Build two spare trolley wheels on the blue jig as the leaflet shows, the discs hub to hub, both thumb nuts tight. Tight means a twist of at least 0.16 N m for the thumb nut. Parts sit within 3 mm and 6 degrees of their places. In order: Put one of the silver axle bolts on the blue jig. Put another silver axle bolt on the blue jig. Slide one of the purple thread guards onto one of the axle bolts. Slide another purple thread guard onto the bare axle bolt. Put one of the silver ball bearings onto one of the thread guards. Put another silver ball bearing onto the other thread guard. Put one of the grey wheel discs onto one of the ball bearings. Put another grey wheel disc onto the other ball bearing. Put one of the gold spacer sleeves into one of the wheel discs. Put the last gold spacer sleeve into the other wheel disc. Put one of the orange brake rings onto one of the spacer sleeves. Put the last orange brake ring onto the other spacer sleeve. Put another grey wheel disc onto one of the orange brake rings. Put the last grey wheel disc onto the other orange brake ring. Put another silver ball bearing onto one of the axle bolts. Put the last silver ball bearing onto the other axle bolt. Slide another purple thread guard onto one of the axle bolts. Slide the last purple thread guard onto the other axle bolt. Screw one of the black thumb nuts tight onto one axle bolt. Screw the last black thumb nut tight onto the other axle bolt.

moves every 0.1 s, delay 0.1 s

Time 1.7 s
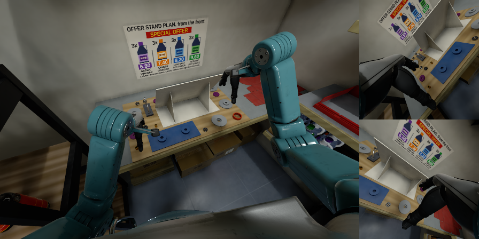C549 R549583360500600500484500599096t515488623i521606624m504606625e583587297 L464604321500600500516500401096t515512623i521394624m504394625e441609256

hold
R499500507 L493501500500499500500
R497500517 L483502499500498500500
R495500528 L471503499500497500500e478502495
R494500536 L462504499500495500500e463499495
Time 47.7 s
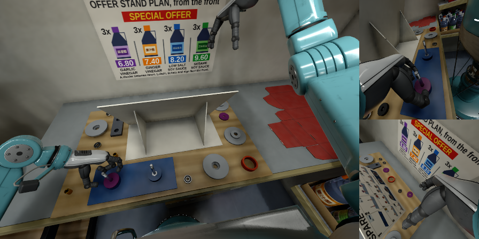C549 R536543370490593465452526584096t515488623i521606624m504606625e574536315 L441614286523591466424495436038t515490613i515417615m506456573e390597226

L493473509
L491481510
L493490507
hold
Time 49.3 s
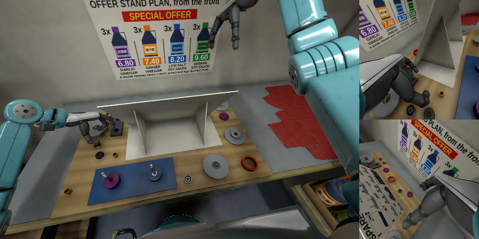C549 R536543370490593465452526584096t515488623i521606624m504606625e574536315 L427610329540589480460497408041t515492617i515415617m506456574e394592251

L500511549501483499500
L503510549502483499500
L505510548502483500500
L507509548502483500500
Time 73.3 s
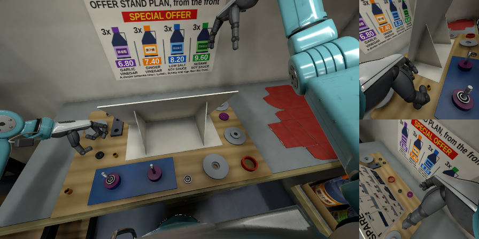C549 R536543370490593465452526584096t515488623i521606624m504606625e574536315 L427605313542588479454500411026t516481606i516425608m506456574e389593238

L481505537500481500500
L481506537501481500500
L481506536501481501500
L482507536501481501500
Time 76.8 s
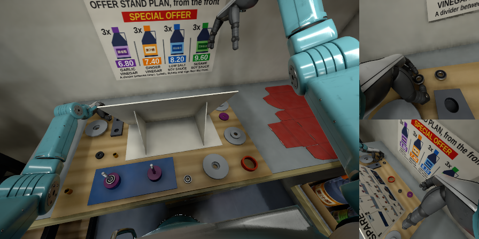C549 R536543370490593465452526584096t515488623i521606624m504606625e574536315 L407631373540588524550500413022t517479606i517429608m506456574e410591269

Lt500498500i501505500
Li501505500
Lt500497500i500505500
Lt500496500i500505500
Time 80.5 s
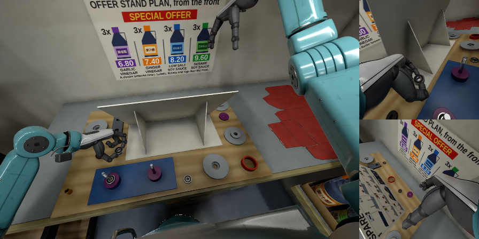C549 R536543370490593465452526584096t515488623i521606624m504606625e574536315 L448611306543588480456501410015t517474606i518434608m506455563e394598233

L538489476500516499500e511506513
L539489479500516499500e515507519
L541490483499516500500e518506525
L541491488500516500500
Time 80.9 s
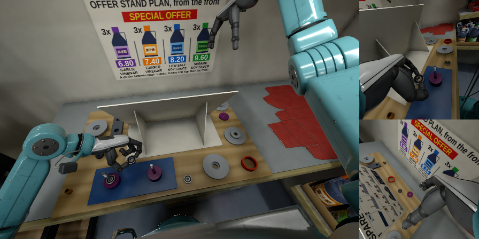C549 R536543370490593465452526584096t515488623i521606624m504606625e574536315 L464606295537588471437501422015t517474606i518434608m506455563e397600238

L534493495500512499500
L523496499500508499500t499499499i500504498
L511498501i500504499
Lt499501499m500500501
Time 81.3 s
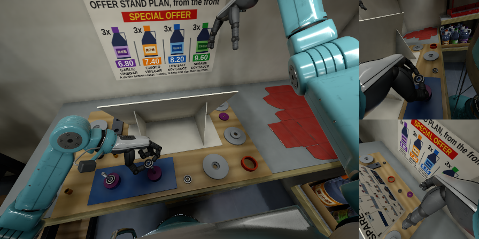C549 R536543370490593465452526584096t515488623i521606624m504606625e574536315 L478604291531588465424501435015t517474606i518434608m506455563e405602248

Lm500501502
Li501503499m500501503
Lt500499500
hold
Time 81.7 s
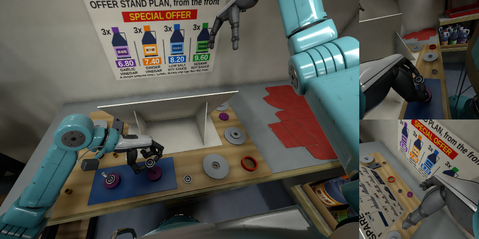C549 R536543370490593465452526584096t515488623i521606624m504606625e574536315 L479603292531588465423501436016t517476606i517435608m506456565e406602249

hold
L500503500
L500505500
L500507500
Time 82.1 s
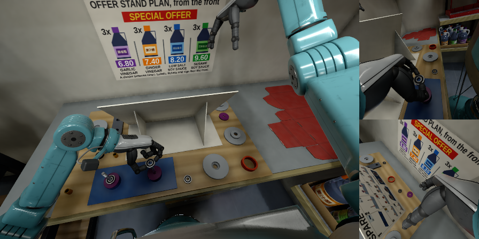C549 R536543370490593465452526584096t515488623i521606624m504606625e574536315 L479604292531588465423501436016t517476607i518435608m506456566e406602249

L500508500
L500508500
L500507500
L500504500
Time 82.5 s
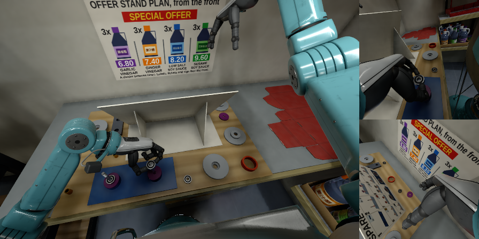C549 R536543370490593465452526584096t515488623i521606624m504606625e574536315 L479607292531588464423501436016t517476607i518435608m506456566e406602247

L500502500
hold
hold
L500512500
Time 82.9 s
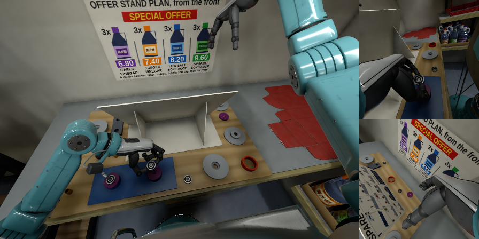C549 R536543370490593465452526584096t515488623i521606624m504606625e574536315 L479608292531588465423501436016t517476607i518435608m506456566e405603246

L500524500
L500530500
L500530500i500502499
L500523500i500501500
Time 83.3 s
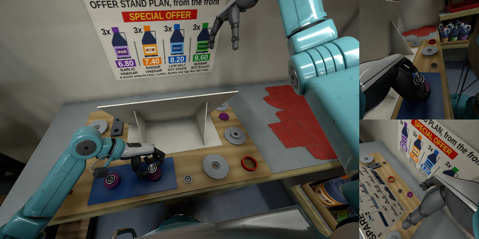C549 R536543370490593465452526584096t515488623i521606624m504606625e574536315 L479616292531588464423501436016t517476607i518435608m506456566e406604242

L500515500t500501500i500499500
L500507500t500502500
Lt500503500i500498500
Lt500503500i500497500
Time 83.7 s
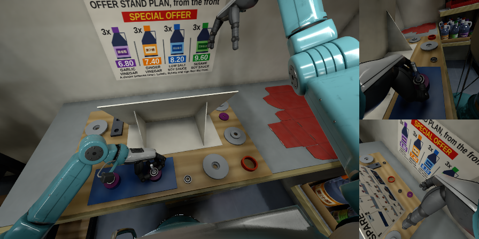C549 R536543370490593465452526584096t515488623i521606624m504606625e574536315 L479624292531588464423501436017t517477607i518434608m506456566e406605239

L500498500t499505500i499493500m500500501
L500492500t499505500i499492499m500501504
L500486500t500503500m500500506
L500478500t500500499m500500506e501498510
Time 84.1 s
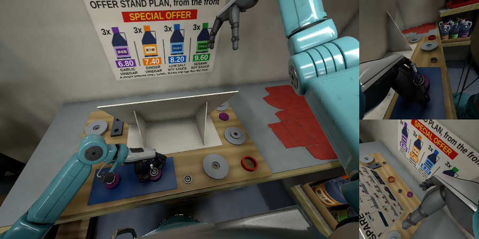C549 R536543370490593465452526584096t515488623i521606624m504606625e574536315 L479622292531588465423501436025t516482607i517427608m506456568e406605239

L499472501t500499500e501497514
L497469503m500500502e500494518
L495470506m500500501e499492519
L493476509
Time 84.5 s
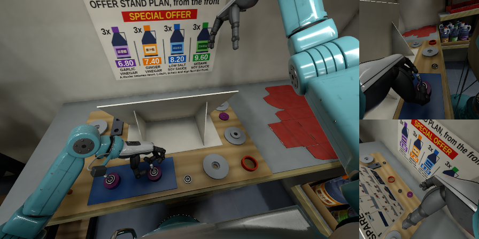C549 R536543370490593465452526584096t515488623i521606624m504606625e574536315 L478611292531588465423501436027t516482606i517424607m506456573e406603245

L492483510
L494491507
hold
hold
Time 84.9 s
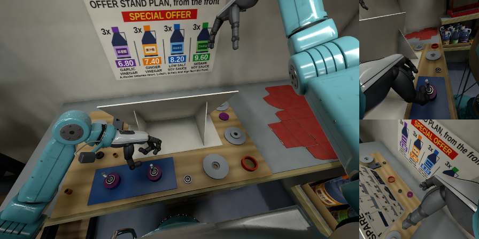C549 R536543370490593465452526584096t515488623i521606624m504606625e574536315 L475603296531588465423501436027t516482607i517424607m506456574e405601250

hold
Rm500499500
Ri498500500m500485500
Ri496500500m500453485
Ri495500500m501445465
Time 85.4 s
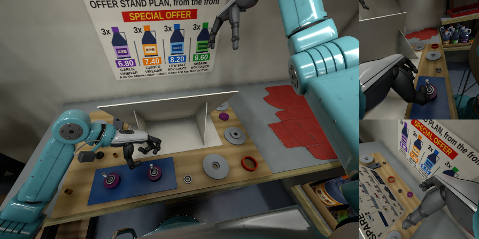C549 R536543370490593465452526584096t515488623i520606624m504597625e574536315 L475603296531588465423501436027t516482607i517424607m506456574e405600250

Rm502457453
Ri498500500m502481463
hold
hold
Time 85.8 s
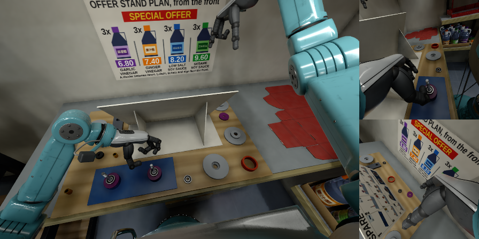C549 R536543370490593465452526584072t515488623i516604624m506544578e574536315 L475603296531588465423501436027t516482607i517424607m506456574e405600250

hold
R508511505501502502500t500504501i499496501e511506499 L488497502
R516522511502503503500t500507502i500493502m500500499e519514496 L475494504500499500500
R523534515502505503500t500501500i500499500m500501500e521522495 L464492506500498500500
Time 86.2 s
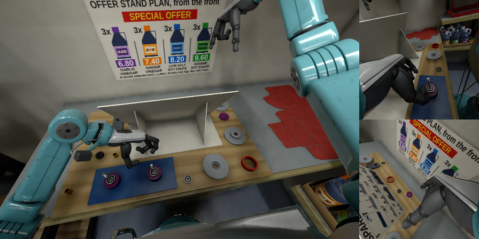C549 R538546372488593466453525585068t515490624i515603625m506543574e576537315 L472603296531588465424501436027t516482607i517424607m506456574e404600250

R526541517503507504500t500504500i500496500e523528493 L457491507499497500500
R526546518504507504500t500508500i500494500 L452491508499497501500
R525547517504507504500t500512500i500491501 L452492507500497501500
R523549515504507504500t500512495i500488494m500499500 L452492507500497500500
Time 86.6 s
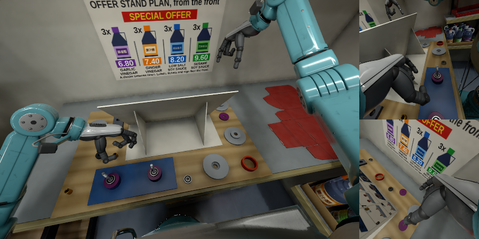C549 R548564379480594472460519590058t515497624i515596625m506544574e585548312 L453599300532588466426501432027t516482607i517424607m506456574e395595246

R522550514504507504500t501510498i500492500m500499499 L452493507500497500500
R521550513504507504500t500516500i500483499m500500497 L452494508500497501500
R519551513504507504500t500499500i500498494m500501500 L452494508499497501500
R517552512505507504500t499499494m500500501 L452494508499497501500
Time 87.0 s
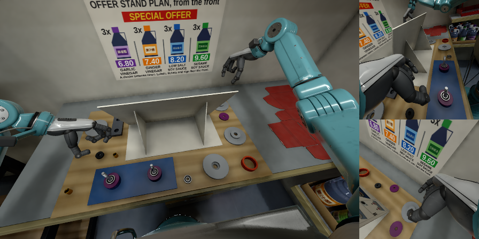C549 R557585385472594479469511594034t516513623i515581624m506544573e591560307 L433596303534588468430501429027t516482607i517424607m506456574e386589242

R516553510505507504500i500505492 L452495508500497501500e490488499
R515553508505508504500t499500493i499500494 L452495507500497501500e490487500
R513552507504507503500t500505495i500497499 L453495507500497500500e485479499
R509542506504506502500t501512498i501488498m500500497 L459496506500498500500e486479499
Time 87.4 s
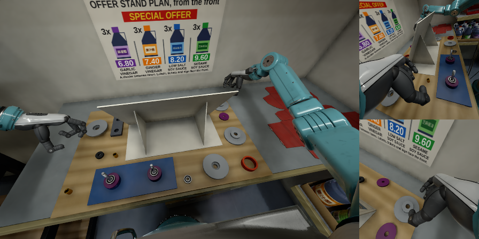C549 R564607390465593489478503598038t515510616i515582614m506544574e593571302 L413593306535588469433500426027t516482607i517424607m506456574e381583241

R505529504503504501500t500502498i500499500m500500499 L468497505500498501500
R503515502t500504499i500495498m500500499 L483499503
Rt501507498i501494497m500500497 L495500501
Rt500496497i500504498m500500501
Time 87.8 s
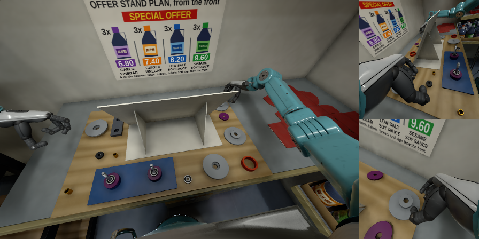C549 R566618391463593493483500598028t515517613i515576613m506544573e592576300 L401593308536588469435500424027t516482607i517424607m506456574e378577241

Rt500497499i500504500
Rt499492499i499508501m500500503
hold
hold
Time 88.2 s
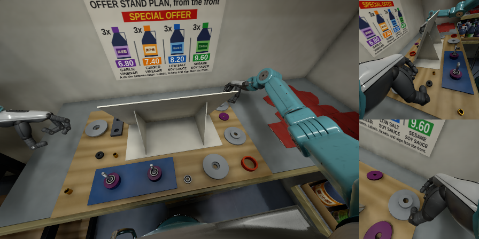C549 R566618392463593493483500598033t515513612i515580613m506544574e592576300 L402593308535588469435500424027t516482607i517424607m506456574e378577241

R493504499i500501499
R486508498
R483514498500500501500
R485517498
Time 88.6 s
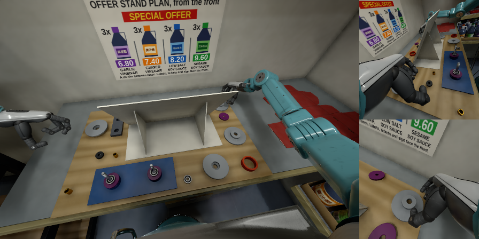C549 R562620391463593493483500598035t515512611i515581612m506544574e591577299 L402593308535588469435500424027t516482607i517424607m506456574e378577241

R489518498
R494515499
R497512500
R499509500t501503496i501497496
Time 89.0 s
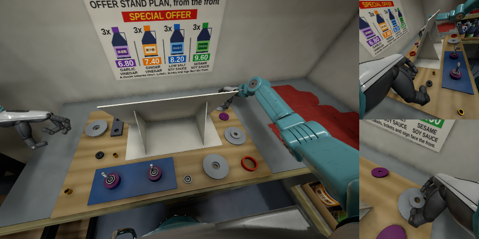C549 R558627391463592493483500599035t515512611i515581612m506544574e588580299 L402593308535588469435500424027t516482607i517424607m506456574e378577241

R500506500t501505495i501495496
R499506500
Rt500505498i500496499
R500502500t500504500i500495500
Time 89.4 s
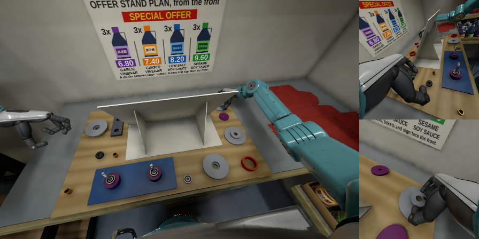C549 R558629391462592493483500599028t516517607i516576608m506544574e587581299 L402593308535588469435500424027t516482607i517424607m506456574e378577241

Rt499500500
Ri500498500
Rt500503499
Rt500507499i501496498m500500497
Rt500509499i501494498
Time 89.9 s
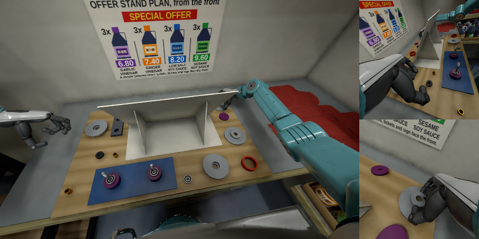C549 R558629391463592494483500599026t517518606i516573608m506544574e587581299 L402593308535588469435500424027t516482607i517424607m506456574e378577242

Rt500507499m500500497
Rt500508499i501493498m500500497
Rm500500497
Rm500500497
Rm500500497
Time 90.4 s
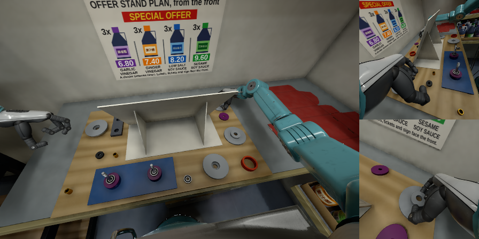C549 R558629391463592493483500599024t517519606i517573607m506544569e587581299 L402593308535588469435500424027t516482607i517424607m506456574e378577242

hold
Rm500500497
hold
R500498500m500500497
R500494500
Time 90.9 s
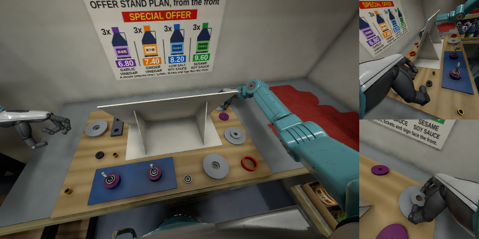C549 R558629391463592493483500599024t517519607i517573607m506544565e587581299 L402593308535588469435500424027t516482607i517424607m506456574e378577242

R500489500t500506498i501494498m500501498
R500487501t500504499i500496499
R500486501t500503499i500497500m500501500
R500487500m500500501
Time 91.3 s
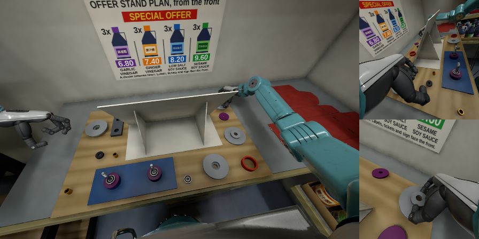C549 R558625391463592494483500599025t516519607i516573607m506545563e588580299 L402592308535588469435500424027t516482607i517424607m506456574e378577241

R500491500t500504499i501495499
Rt500505499i501494498
Ri501493498
Rt500506498i501493497m500500499
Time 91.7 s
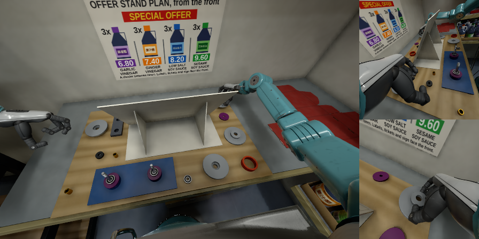C549 R558622391463592494483500599025t516519607i516574608m506545564e589580299 L402593308535588469435500424027t516482607i517424607m506456574e378577241

R499499499t500507498i501492497
R495492497
R491483494500498500500t501507498i501493498
R484473491500497500500
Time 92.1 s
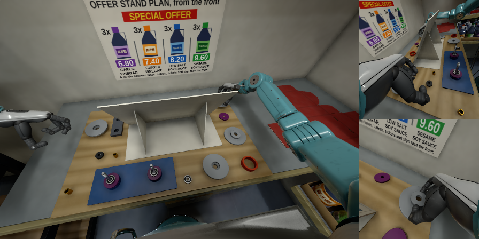C549 R556620390463592493483500598024t516519607i517573607m506545563e589580298 L402593308535588469435500424027t516482607i517424607m506456574e378577241

R479466488500496500500
R477462486500495500500
R477462485500495500500e506491502
R477463484500495501500
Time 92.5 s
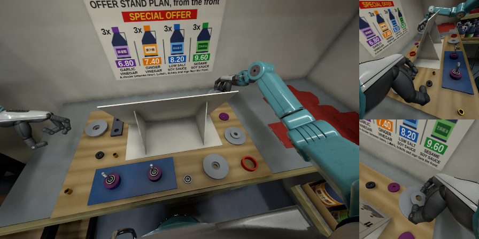C549 R548605384463593492477499597024t517520607i516573608m506545563e592579298 L402593308535588469435500424027t516482607i517424607m506456574e378577241

R476463483500495501500
R476464482499495500500 L500500500
R476465481499496500500
R475466480500496501500
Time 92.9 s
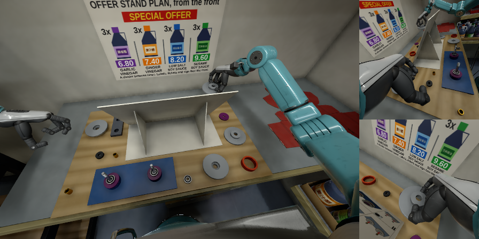C549 R538590377464593489470500595024t517520607i516573608m506545563e593575300 L402593308535588469435500424027t516482607i517424607m506456574e378577241

R475466479500495501500
R475467478499495500500
R475468477499495500500
R475470475500495500500
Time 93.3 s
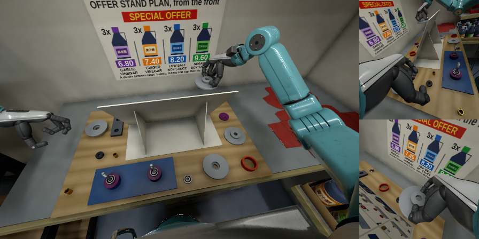C549 R527576368464592487464500593024t517520607i516573608m506545563e591572303 L402593308535588469435500424027t516482607i517424607m506456574e378577241

R475471474500495501500
R475472473500495501500
R474474472499495500500
R473476470499495500500
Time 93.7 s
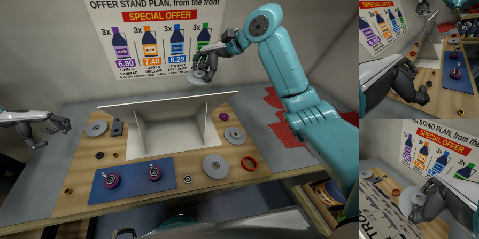C549 R517564356465592485458499591024t517520607i516573608m506545563e587568306 L402593308535588469435500424027t516482607i517424607m506456574e378577241

R473478469500495500500
R473481467500495501500
R473484466500496501500
R472488466500496500500
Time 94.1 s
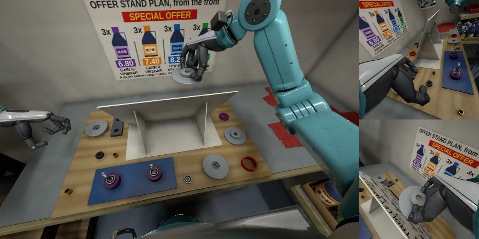C549 R505555343466592482452499588024t517520607i516573608m506545563e580564310 L402593308535588469435500424027t516482607i517424607m506456574e378577241

R472491465500495500500e486489507
R471494464499495500500e490487506
R472499464499495500500e486492505
R471503464499495501500
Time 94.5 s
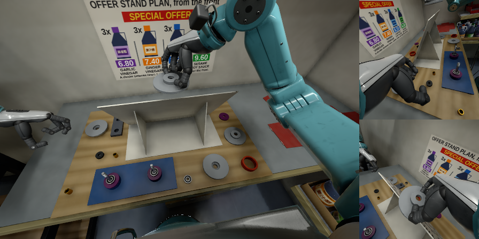C549 R493552328467592480446499584024t517520607i516573608m506545563e574560313 L402593308535588469435500424027t516482607i517424607m506456574e378577241

R471507465500495501500
R470511467500496500500
R471515468500496500500
R471519469499495501500e482505499
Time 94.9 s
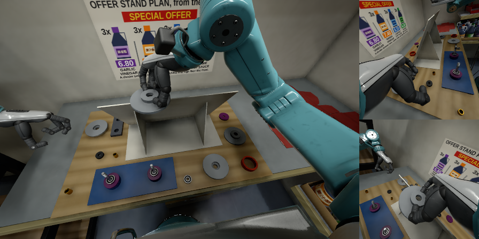C549 R479557311469592477440499580024t517520607i516573608m506545563e562562314 L402593308535588469435500424027t516482607i517424607m506456574e378577241

R471522471499495501500e488500500
R472525474500495500500e491495501
R472527476500495500500e487501499
R472529478500496501500e482511496
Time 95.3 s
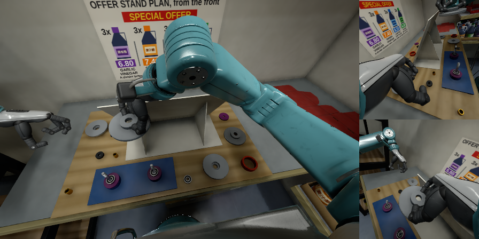C549 R468566301470592475435499576024t517520607i516573608m506545563e558561314 L402593308535588469435500424027t516482607i517424607m506456574e378577241

R473531480500496501500
R473533483500495500500
R473534484500495500500
R473535486500496501500
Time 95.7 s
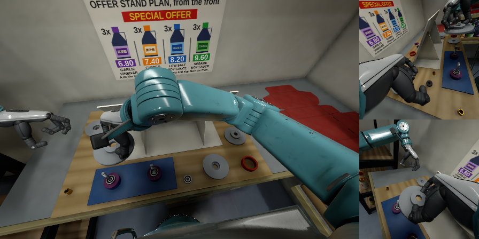C549 R456579292472592473430499571024t517520607i516573608m506545563e550567311 L402592308535588469435500424027t516482607i517424607m506456574e378577241

R473535488500496501500
R474536490500496501500
R475535491500496500500
R480528494500497500500
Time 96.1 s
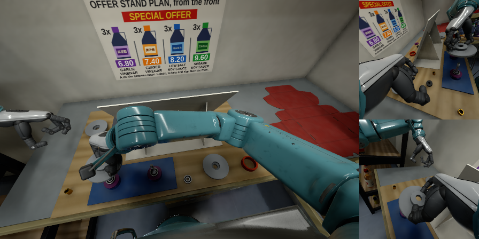C549 R445594287473592471426499567024t517520607i516573608m506545563e543575306 L402592308535588469435500424027t516482607i517424607m506456574e378577241

R487519497500498501500
R494509499500499501500
hold
R500500501
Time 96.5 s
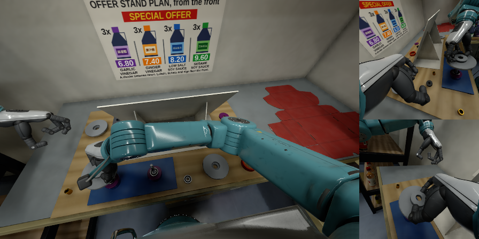C549 R440601286473592470424499565024t517520607i516573608m506545563e540579303 L402592308535588469435500424027t516482607i517424607m506456574e378577241

hold
hold
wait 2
R500502499500500498500e499493504
R500505499500500497500e498490505
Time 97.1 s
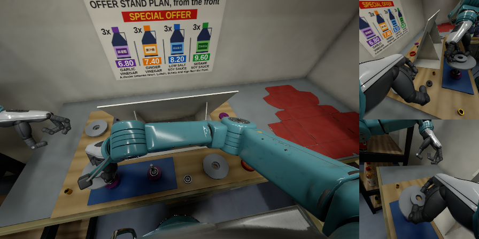C549 R440602286473592470424499565024t517520607i516573608m506545563e540579303 L402592308535588469435500424027t516482607i517424607m506456574e378577241

R500506500e499494503
R500507500
R500507500
R500509500
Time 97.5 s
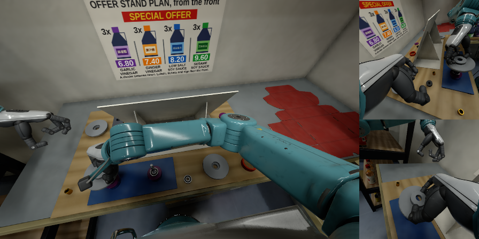C549 R440604286476592470424501565024t517520607i516573608m506545563e540577304 L402593308535588469435500424027t516482607i517424607m506456574e378577241

R500515500
R501522500
R501525500
R500526500
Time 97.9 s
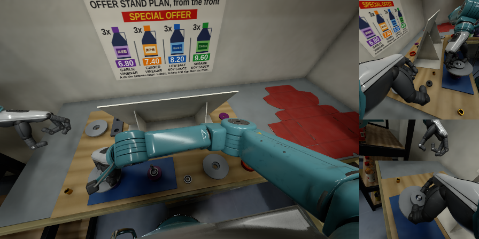C549 R440612286476592470424501565024t517520607i516573608m506545563e541580303 L402592308535588469435500424027t516482607i517424607m506456574e378577241

R500521501
R500515500
R500510500
R500508500
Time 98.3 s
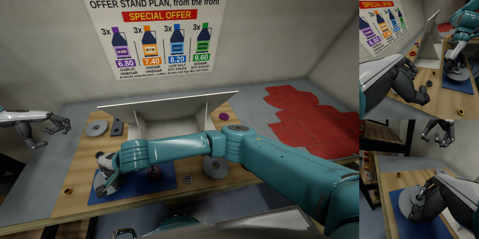C549 R440620286476592470424501565024t517520607i516573608m506545563e542584300 L402592308535588469435500424027t516482607i517424607m506456574e378577241

hold
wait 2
Rt500504499i501496499
R500499500t500499500i500499500
Ri500501500
